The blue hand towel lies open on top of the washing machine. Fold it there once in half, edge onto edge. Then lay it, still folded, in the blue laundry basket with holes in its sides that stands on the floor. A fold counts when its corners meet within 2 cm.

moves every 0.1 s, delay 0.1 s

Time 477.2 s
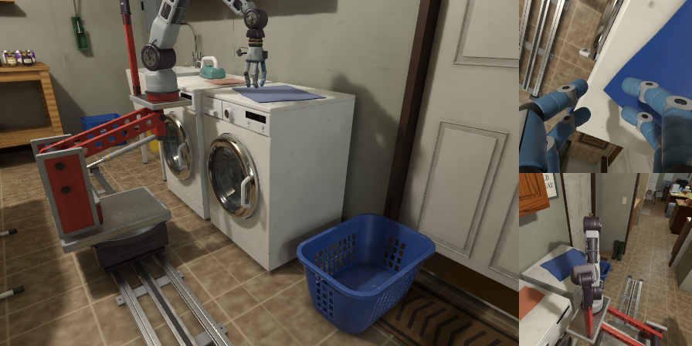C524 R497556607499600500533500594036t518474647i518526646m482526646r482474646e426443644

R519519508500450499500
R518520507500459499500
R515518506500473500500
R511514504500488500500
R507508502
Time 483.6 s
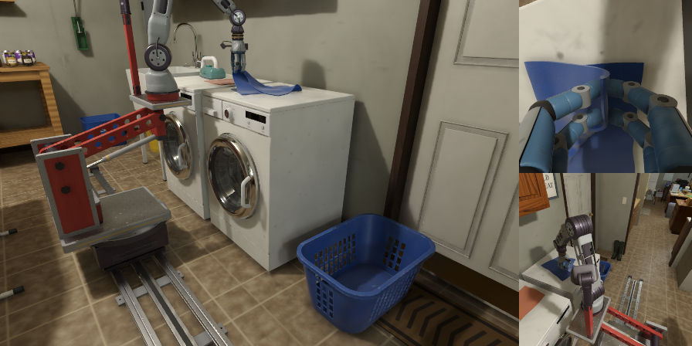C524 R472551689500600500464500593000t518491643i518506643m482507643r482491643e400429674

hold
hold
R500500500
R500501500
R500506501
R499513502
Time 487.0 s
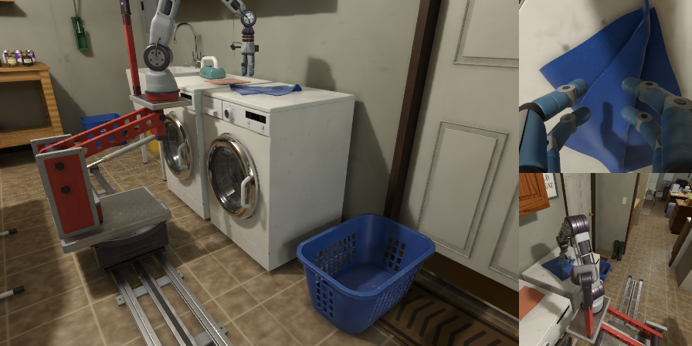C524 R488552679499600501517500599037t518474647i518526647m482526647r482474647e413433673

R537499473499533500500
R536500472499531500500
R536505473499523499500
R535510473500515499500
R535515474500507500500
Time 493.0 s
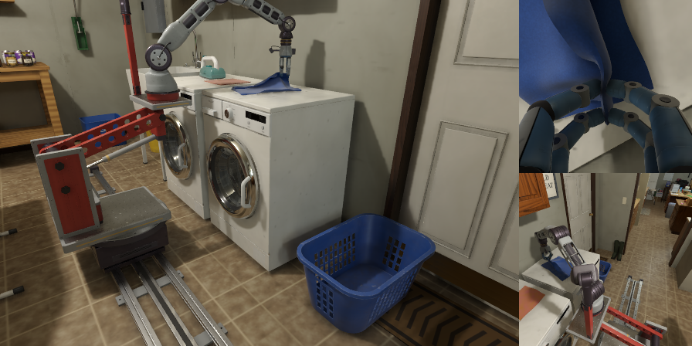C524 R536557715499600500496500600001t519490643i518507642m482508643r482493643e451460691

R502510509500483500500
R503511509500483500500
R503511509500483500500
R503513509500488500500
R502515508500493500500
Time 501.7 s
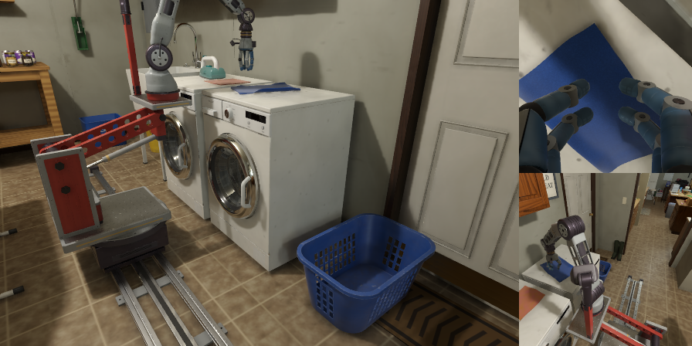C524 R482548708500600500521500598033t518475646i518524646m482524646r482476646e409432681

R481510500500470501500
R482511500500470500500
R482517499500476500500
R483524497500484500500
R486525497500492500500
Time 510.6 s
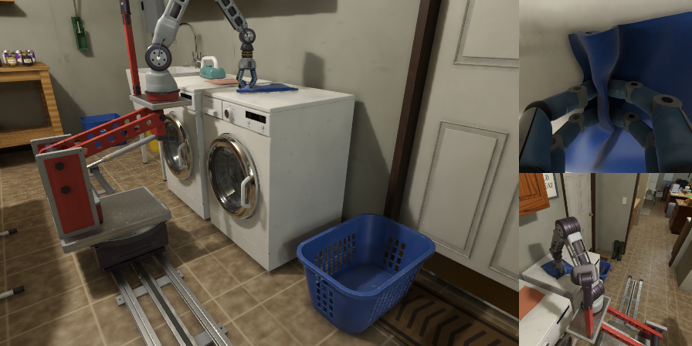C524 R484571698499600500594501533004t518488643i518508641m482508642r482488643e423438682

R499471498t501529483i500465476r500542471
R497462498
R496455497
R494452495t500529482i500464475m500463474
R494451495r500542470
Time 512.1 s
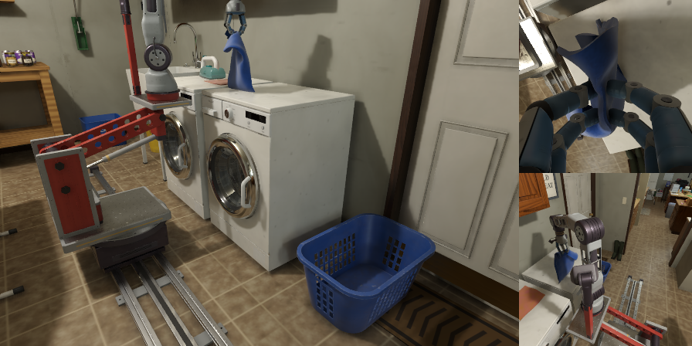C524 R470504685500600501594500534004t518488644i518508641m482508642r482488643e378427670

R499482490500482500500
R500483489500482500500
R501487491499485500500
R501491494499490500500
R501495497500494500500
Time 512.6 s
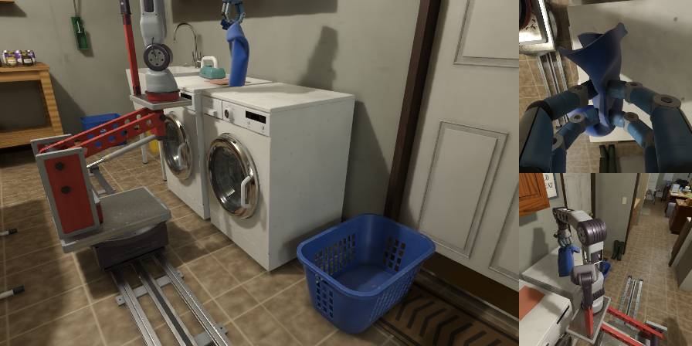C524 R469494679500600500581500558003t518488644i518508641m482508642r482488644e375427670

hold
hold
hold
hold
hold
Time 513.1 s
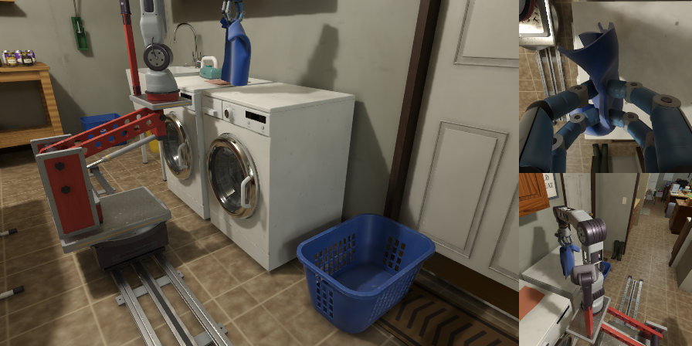C524 R469493678500600500578500562003t518488644i518508641m482507642r482488644e375427670

hold
hold
hold
hold
hold
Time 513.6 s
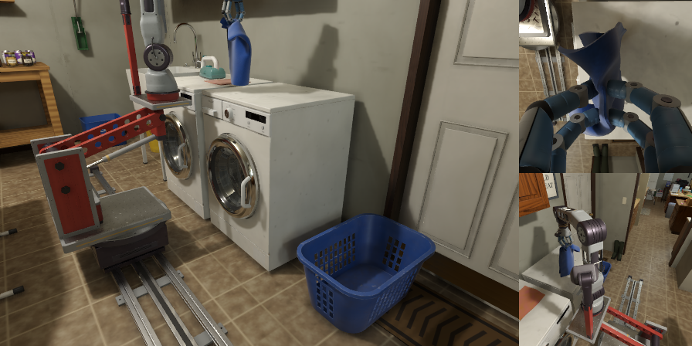C524 R469493678500600500578500562003t518488644i518508641m482507642r482488644e375427670

hold
B500498500
B500493500
B500487500
B500482500
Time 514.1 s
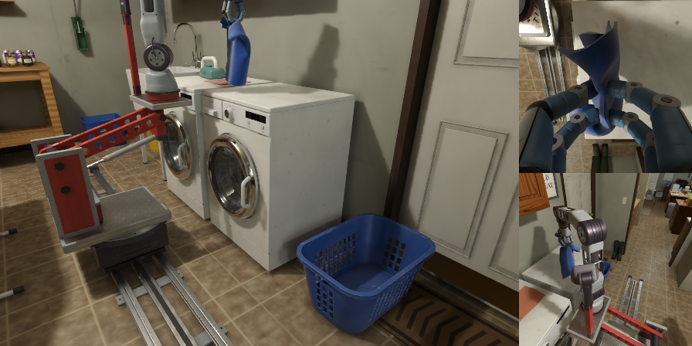C524 R470493678500600500578500562003t518488644i518508641m482507642r482488644e376427669

B500476500
B500470500
B500465500
B499461500
B499456500
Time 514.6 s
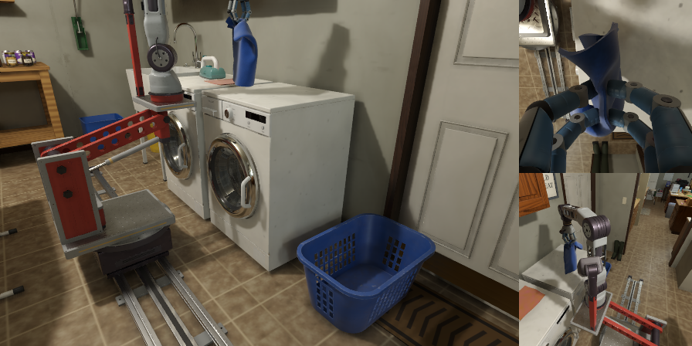C524 R478493667500600500578500562003t518488644i518508641m482507642r482488644e384427658

B500451500
B500446500
B500442500
B500439500
B499436500
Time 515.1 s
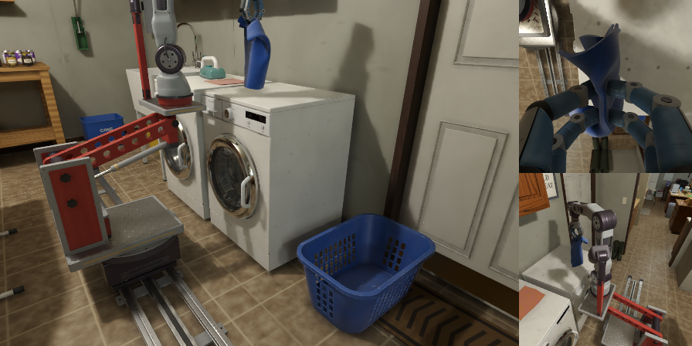C524 R494493645500600500578500562003t518488644i518508641m482507642r482488644e400427637

B499433500
B500430500
B500428500
B499426500
B499425500
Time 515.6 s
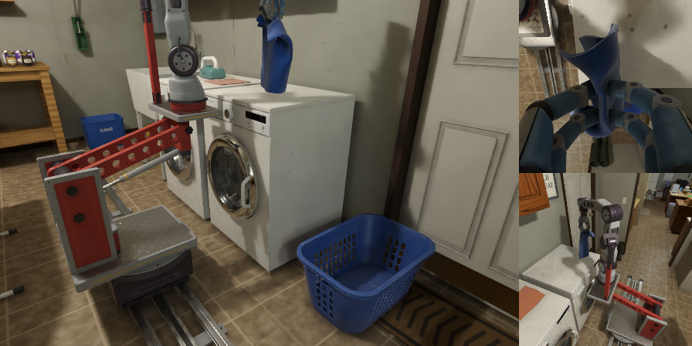C524 R516493617500600500578500562003t518488644i518508641m482507642r482488644e422427608

B500424500
B500424500
B499424500
B499425500
B500425500
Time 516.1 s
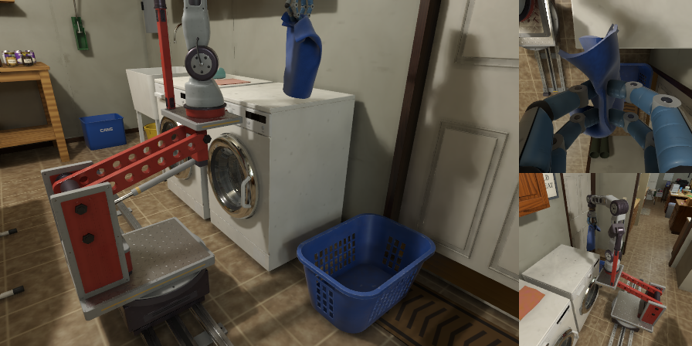C524 R540493585500600500578500562003t518488644i518508641m482507642r482488644e447427576

B500427500
B499428500
B500431500
B500433500
B499437500
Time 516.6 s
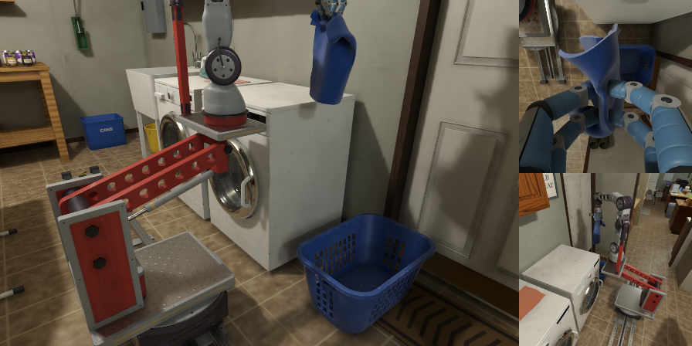C524 R564493554500600500578500562003t518488644i518508641m482507642r482488644e470427545

B500440500
B500444500
B499447500
B500452500
B500456500
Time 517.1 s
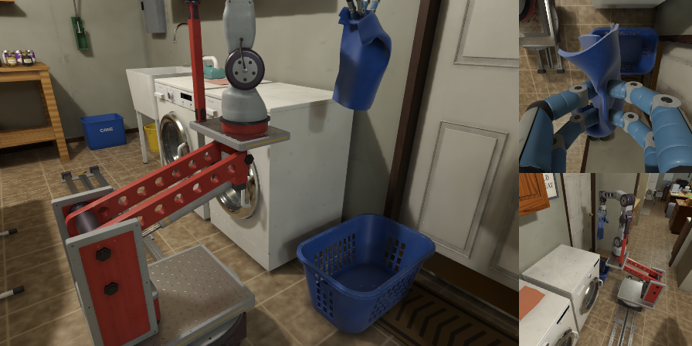C524 R583493529500600500578500562003t518488644i518508641m482507642r482488644e489427520

B499462500
B500467500
B500472500
B500477500
R499499500 B500483500
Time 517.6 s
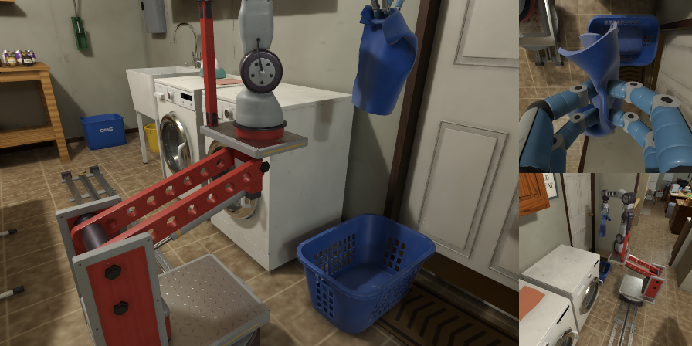C524 R595493513500600500578500562003t518488644i518508641m482507642r482488644e501427505

B500489500
B500495500
hold
hold
hold
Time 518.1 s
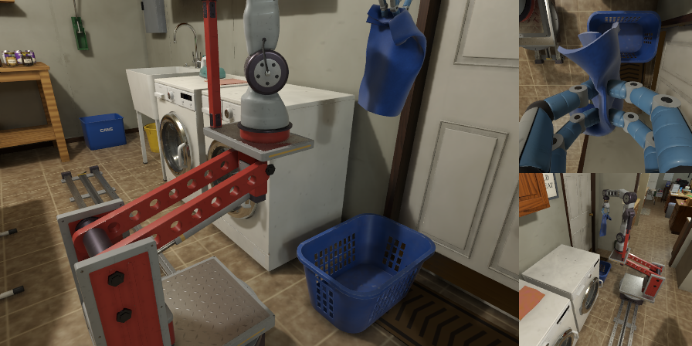C524 R598493509500600500578500562003t518488644i518508641m482507642r482488644e504427501

hold
hold
hold
hold
hold
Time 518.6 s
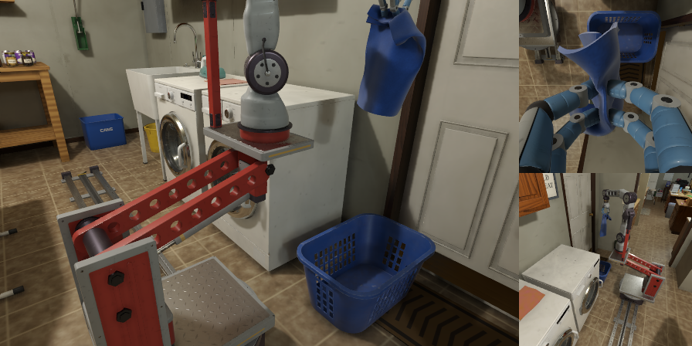C524 R598493509500600500578500562004t518488644i518508641m482507642r482488644e504427501

R500501500
R500504500e500504501
R501509500e500510501
R501515501e500516502
R500520501e500520502
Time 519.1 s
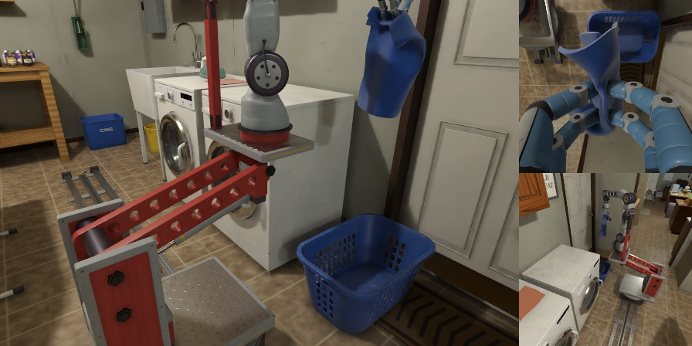C524 R598495509500600500578500562004t518488644i518508641m482507642r482488644e504428501

R500524500e500522502
R500527500e500522502
R500524500e500521502
R500521500e500521502
R499520499e499521502
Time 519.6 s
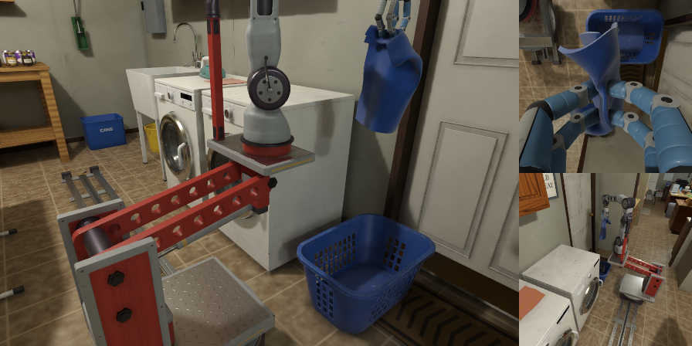C524 R598508510500600500578500562004t518488644i518508641m482507642r482488644e504439502

R499522500e499521501
R500520500e499521501
R500520500e500521501
R500519499e499521501
R500520500e500521501
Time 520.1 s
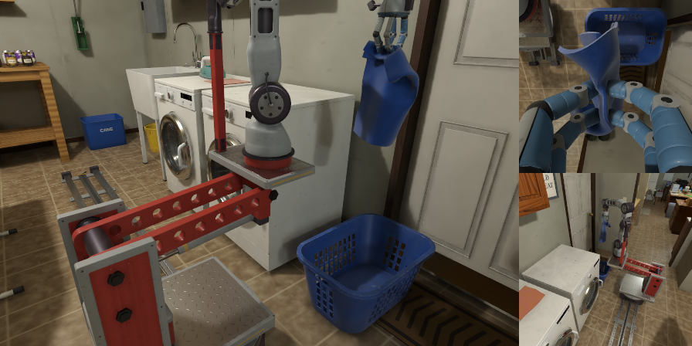C524 R598519509500600500578500562004t518488644i518508641m482507642r482488644e504451503

R500520500e500521500
R499520500e499521500
R499521499e499521500
R500521500e500521500
R500520500e500521499
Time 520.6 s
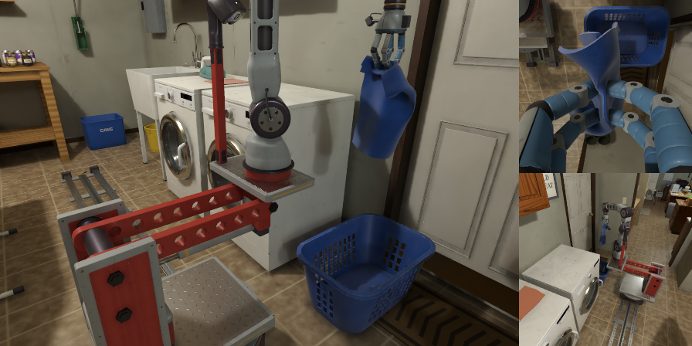C524 R598530509500600500578500562004t518488644i518508641m482507642r482488644e504462503

R500520500e500521499
R500519500e500521499
R500516500e500521499
R500511500e500517499
Re500509499
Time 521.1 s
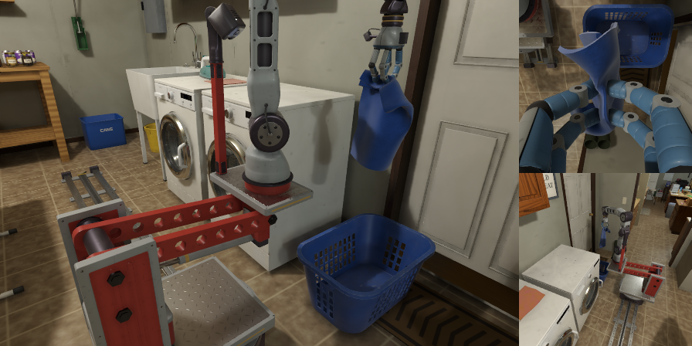C524 R598540509500600500578500562004t518488644i518508641m482507642r482488644e504473502

hold
hold
R500501500
hold
hold
hold
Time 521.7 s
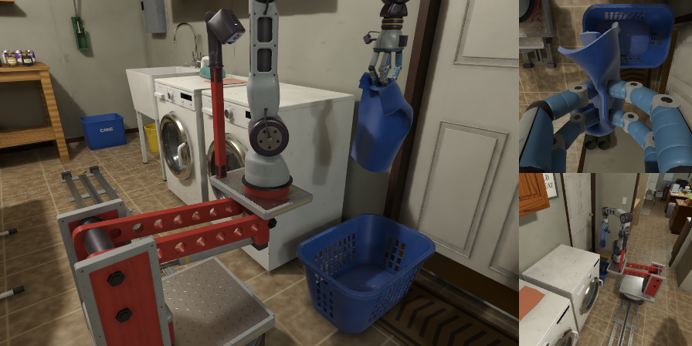C524 R598541509500600500578500562004t518488644i518508641m482507642r482488644e504475502

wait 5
R501502501
R506510507
R512520515
R518531523
R522537527500500500500i500463475
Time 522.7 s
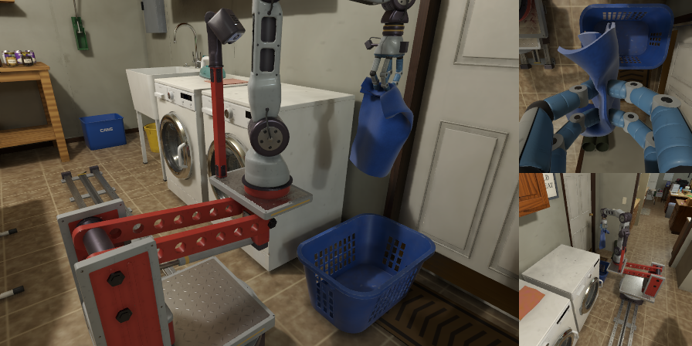C524 R601547513500600500578500562004t518488644i518508641m482507642r482488644e507475503

R524540529
R523540529
R523541529t500530481
R524540529501501499500
R524540529i500463474
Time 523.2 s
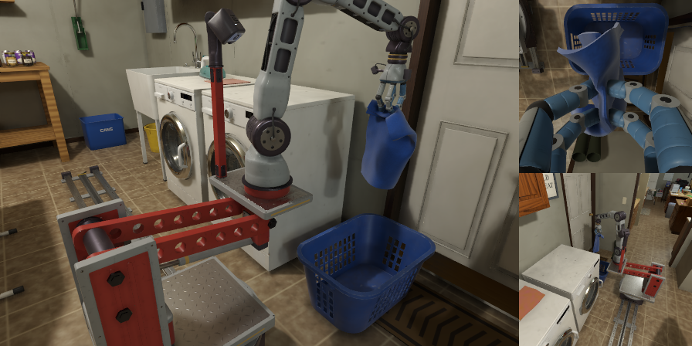C524 R614568529500600500579500562004t519488644i518507641m482507642r482488644e525477507

R524540529
R524540529m500463473
R524540529500500499500
R524540529
R524540529
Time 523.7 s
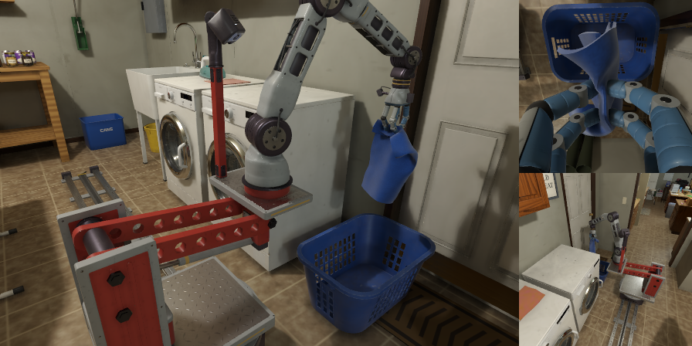C524 R627590544500600500579500561004t519488644i518507641m482507642r482488644e546483516

R523540529
R523540529r500543469
R524540530500500500500
R524540529
R523541528
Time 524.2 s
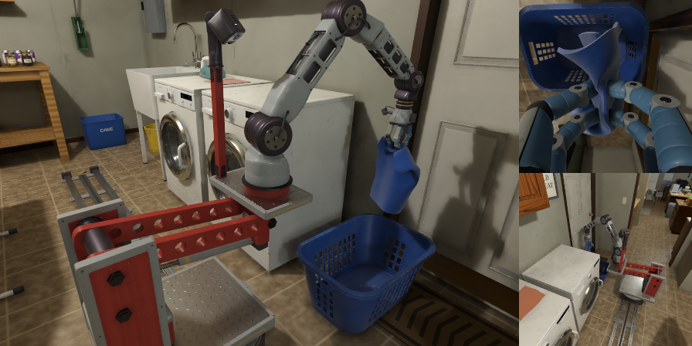C524 R640611560499600499580501560003t519488644i518507641m482507642r482488644e566496527

R522542526501501499500
R518546521
R513550515
R508553508
R504554504
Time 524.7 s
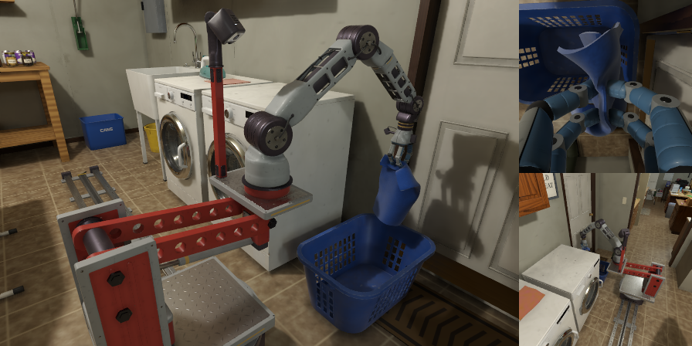C524 R650636571499600500580500560003t519488644i518507641m482507642r482488644e581514538

R503554502
R502555502
R502555502
R503555502
R503555502
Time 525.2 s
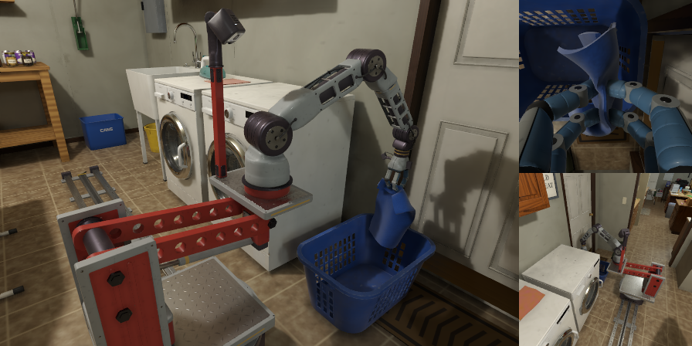C524 R651665572500600500580500560003t519488644i518507641m482507642r482488644e592532543

R503555502
R503554503
R502554502
R500554500
R497553497
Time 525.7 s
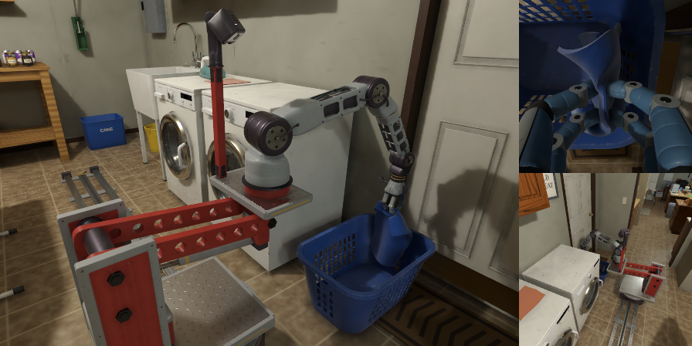C524 R653694573500600500580500560003t519488644i518507641m482507642r482488644e600555548

R490546492
R483539488
R478533484
R476531482
R475529480
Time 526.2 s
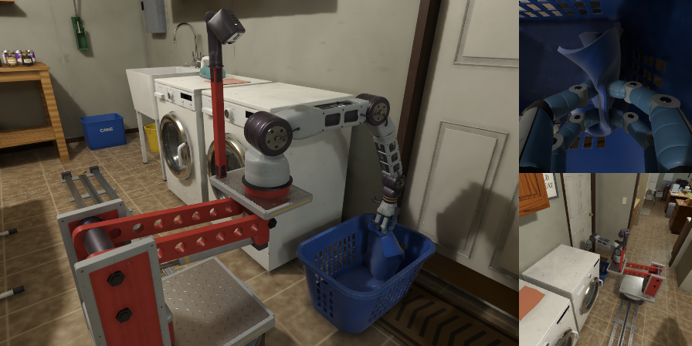C524 R645717567500600500580500560003t519488644i518507641m482507642r482488644e603572548

R473529480
R473527479
R473526479
R472526479
R472526479
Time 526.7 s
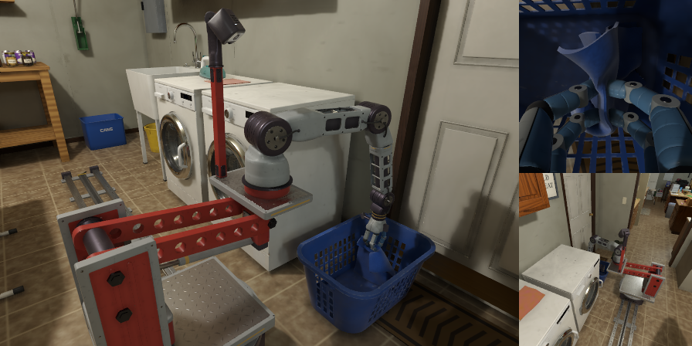C524 R631732557500600500580500560003t519488644i518507641m482507642r482488644e605578546

R472526478
R472525479
R472526479
R472526479
R471526478
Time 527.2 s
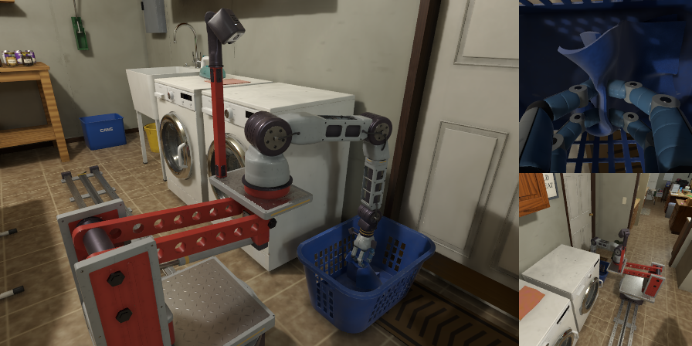C524 R616746546500600500580500560003t519488644i518507641m482507642r482488644e606588542

R472525479
R472526479
R472526479
R473527479
R475528481
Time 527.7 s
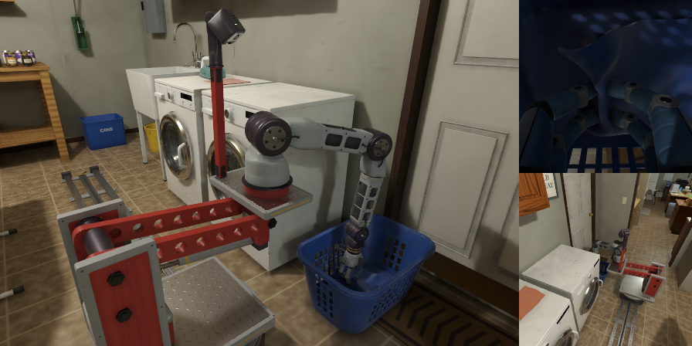C524 R601760535500600500580500560003t519488644i518507641m482507642r482488644e606602537

R481528486
R488527491
R494526495
R497524498
R499520500
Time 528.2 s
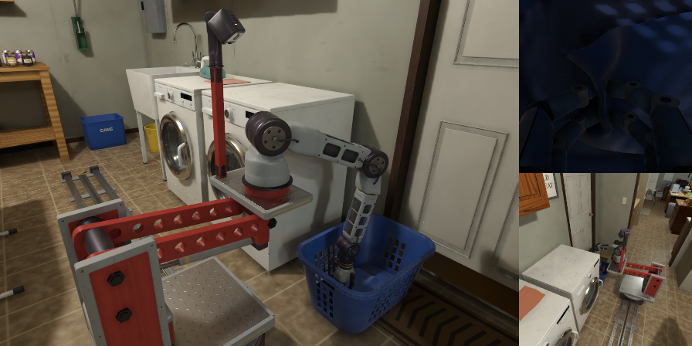C524 R594774529500600500580500560003t519488644i518507641m482507642r482488644e603617532

R500514500
R500507500
R500503500
hold
hold
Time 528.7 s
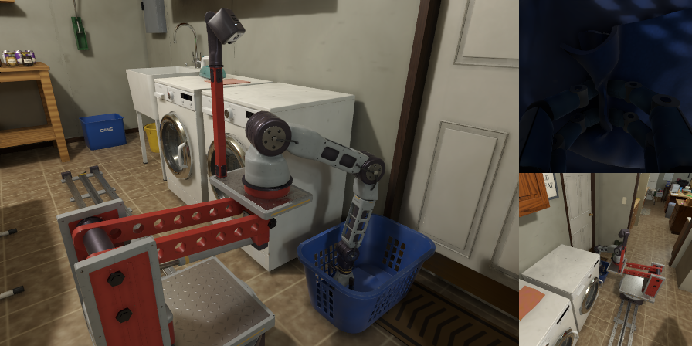C524 R594779529500600500580500560003t519488644i518507641m482507642r482488644e601623531

hold
R498501499t500529482i500464475m500463474r500542470
R497501498t500522488i500473484m500472484r500533480
R496500497t500505498i500495499m500495499r500511496
R497500497t500495502i500509504m500509504r500496502
R497500497t500490502i500515505m500515504r500490502
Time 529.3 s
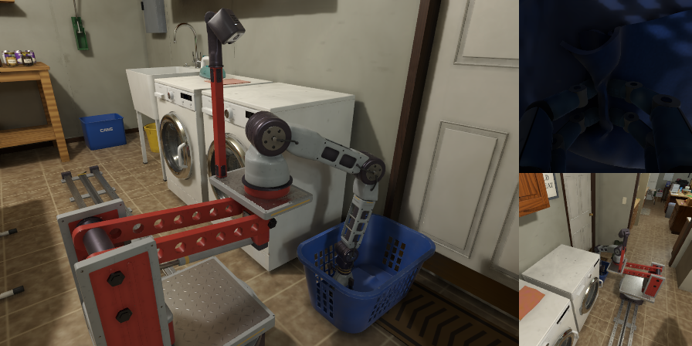C524 R593779528500600500580500560008t518486645i518509643m482510643r482486645e601623531

R496501497t500494502i500512504m500511504r500493502
R496500498t500493501i500511502m500511502r500492501
R497500498t500498500i500503500m500503500r500498500
R497500498t500496500i500504500m500503500r500496500
R497500497t500500499i500500499m500499500r500499500
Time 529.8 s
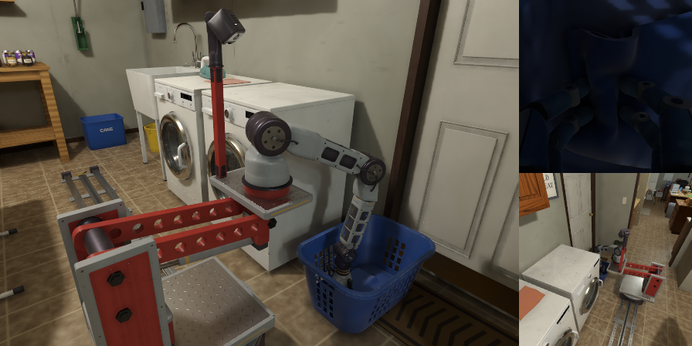C524 R591779527500600500580500560031t518477647i518523647m482524647r482477647e601623530

R497500497t500497500i500503500m500503500r500496500
R497498498t500499500i500501500m500501500r500498500
R497487498t500496500i500504500m500504499r500495500
R498473499t500499500i500501500m500501499r500499500
R499459500t500496500i500504500m500504500r500496500
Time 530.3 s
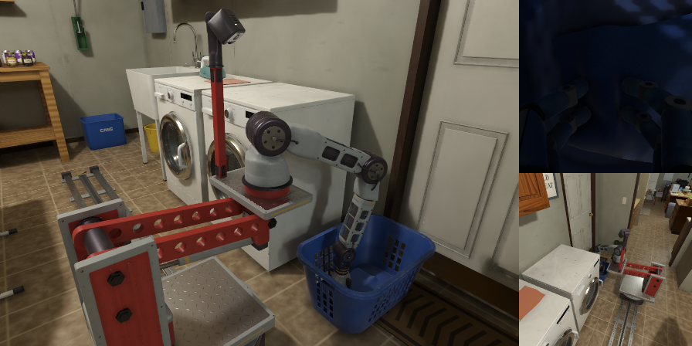C524 R589776526500600500580500560037t518473647i518526647m482526647r482473647e602621530

R500451502t500494500i500507500m500507500r500494500
R504448508t500490500i500510500m500510500r500490500
R508450515t500489500i500511500m500512500r500489500
R511451519t500489500i500512500m500512500r500488500
R511451520
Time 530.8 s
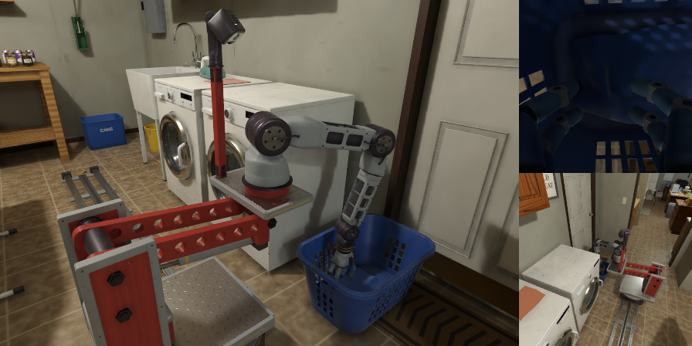C524 R591750530501600500580499560059t518462647i518537647m482537647r482463647e608597534

R511451520
R512452521
R512452520t500499500
R512452520
R512452520
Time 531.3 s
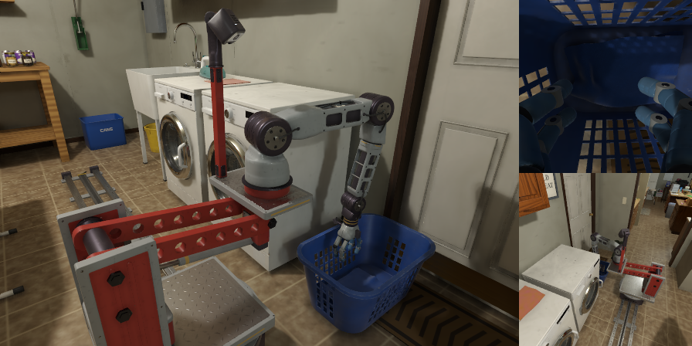C524 R597724541501600500580499560071t518456647i518544647m482544647r482456647e605570543

R511453520
R509461516
R507473512
R503486506
hold
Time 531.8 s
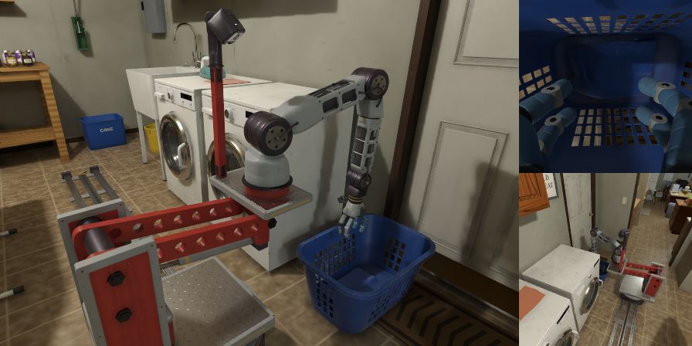C524 R602704549500600500580500560072t518456647i518544647m482544647r482456647e598548547

hold
hold
R489501500
R476501500
R463501500
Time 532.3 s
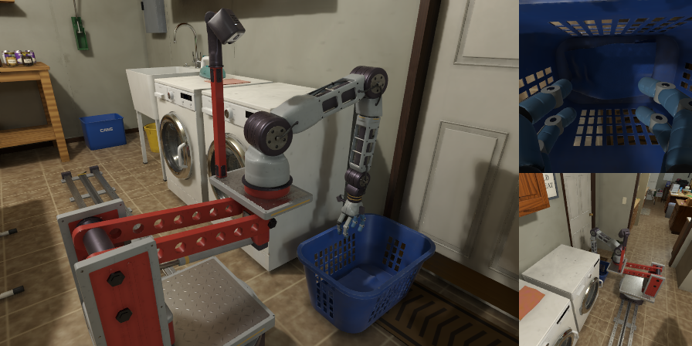C524 R599704549500600500580500560072t518456647i518544647m482544647r482456647e597547547

R456502500
R453502499
R454502499
R462501499
R473501500
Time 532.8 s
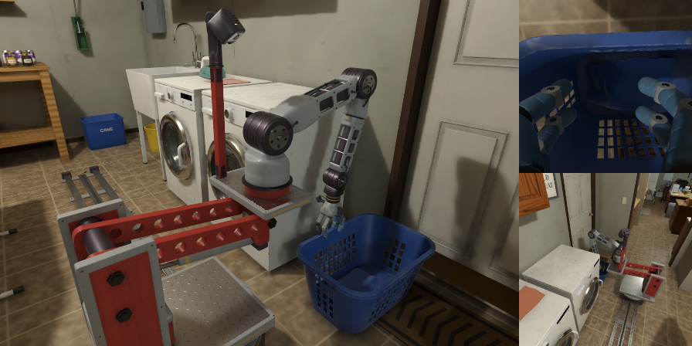C524 R576705549500600500580500560072t518456647i518544647m482544647r482456647e592549558

R486500500
R495500500
hold
hold
hold
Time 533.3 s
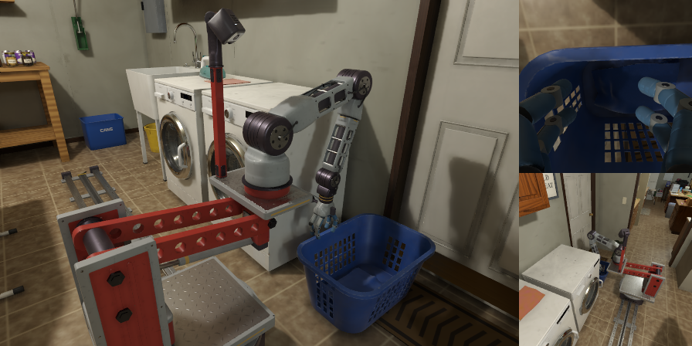C524 R571705549500600500580500560072t518456647i518544647m482544647r482456647e589551563

hold
hold
hold
hold
hold
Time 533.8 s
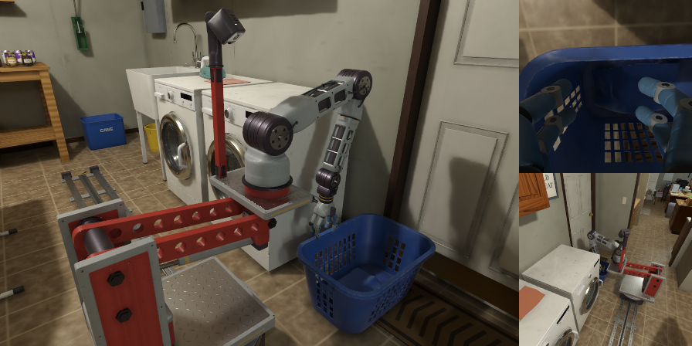C524 R571705549500600500580500560072t518456647i518544647m482544647r482456647e589551563

done
